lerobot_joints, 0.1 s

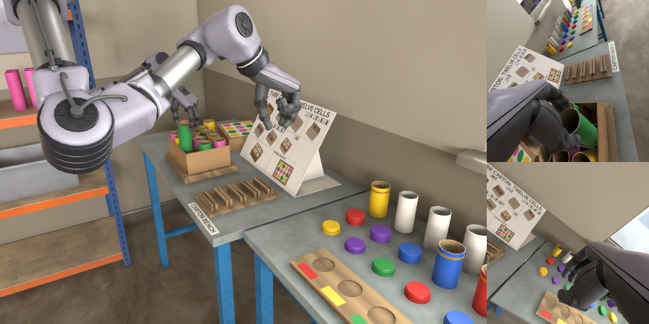R joints -6 49 132 34 -79 32, 438 -381 1133, 1 1 -100, 100 -1 1, 21, tips 15 29 124, 22 65 125, 5 65 125, -11 40 66, -27 37 60. L joints 0 -2 116 19 -95 -51, 415 209 975, -2 15 -99, -59 80 13, 44, tips 15 -17 124, 23 -76 126, 5 -76 125, -12 -43 56, -28 -40 51. Torso joints 618. Base. Camera 36 -1027 1374, 41 82 -40, 89 -46 -4
{"right_j1.pos": -6.0, "right_j2.pos": 49.1, "right_j3.pos": 132.3, "right_j4.pos": 34.1, "right_j5.pos": -79.2, "right_j6.pos": 31.7, "right_grip.pos": 22, "right_thumb_x.pos": 14.7, "right_thumb_y.pos": 28.9, "right_thumb_z.pos": 123.9, "right_index_x.pos": 22.1, "right_index_y.pos": 64.9, "right_index_z.pos": 125.4, "right_middle_x.pos": 5.0, "right_middle_y.pos": 64.6, "right_middle_z.pos": 124.8, "right_ring_x.pos": -11.3, "right_ring_y.pos": 39.9, "right_ring_z.pos": 66.0, "right_little_x.pos": -27.0, "right_little_y.pos": 37.5, "right_little_z.pos": 59.6, "left_j1.pos": -0.1, "left_j2.pos": -2.3, "left_j3.pos": 116.0, "left_j4.pos": 19.0, "left_j5.pos": -94.6, "left_j6.pos": -50.6, "left_grip.pos": 46, "left_thumb_x.pos": 14.5, "left_thumb_y.pos": -17.2, "left_thumb_z.pos": 124.3, "left_index_x.pos": 23.1, "left_index_y.pos": -76.3, "left_index_z.pos": 125.7, "left_middle_x.pos": 5.0, "left_middle_y.pos": -76.0, "left_middle_z.pos": 125.1, "left_ring_x.pos": -11.8, "left_ring_y.pos": -43.3, "left_ring_z.pos": 55.5, "left_little_x.pos": -27.8, "left_little_y.pos": -40.3, "left_little_z.pos": 50.5, "t1.pos": 618.3, "forward.pos": 0.0, "left.pos": 0.0, "turn_left.pos": 0.0}

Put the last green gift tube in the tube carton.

{"right_j1.pos": -5.9, "right_j2.pos": 48.7, "right_j3.pos": 132.4, "right_j4.pos": 33.9, "right_j5.pos": -79.5, "right_j6.pos": 31.5, "right_grip.pos": 22, "right_thumb_x.pos": 14.7, "right_thumb_y.pos": 29.0, "right_thumb_z.pos": 123.9, "right_index_x.pos": 22.0, "right_index_y.pos": 64.7, "right_index_z.pos": 124.6, "right_middle_x.pos": 5.0, "right_middle_y.pos": 64.6, "right_middle_z.pos": 124.7, "right_ring_x.pos": -11.4, "right_ring_y.pos": 39.9, "right_ring_z.pos": 66.1, "right_little_x.pos": -27.2, "right_little_y.pos": 38.1, "right_little_z.pos": 59.1, "left_j1.pos": -1.1, "left_j2.pos": 2.1, "left_j3.pos": 113.9, "left_j4.pos": 25.8, "left_j5.pos": -90.6, "left_j6.pos": -48.9, "left_grip.pos": 30, "left_thumb_x.pos": 15.2, "left_thumb_y.pos": -29.0, "left_thumb_z.pos": 122.4, "left_index_x.pos": 22.2, "left_index_y.pos": -70.3, "left_index_z.pos": 125.0, "left_middle_x.pos": 5.0, "left_middle_y.pos": -70.8, "left_middle_z.pos": 124.1, "left_ring_x.pos": -11.7, "left_ring_y.pos": -43.3, "left_ring_z.pos": 55.6, "left_little_x.pos": -27.6, "left_little_y.pos": -40.4, "left_little_z.pos": 50.4, "t1.pos": 618.3, "forward.pos": 0.0, "left.pos": 0.0, "turn_left.pos": 0.0}
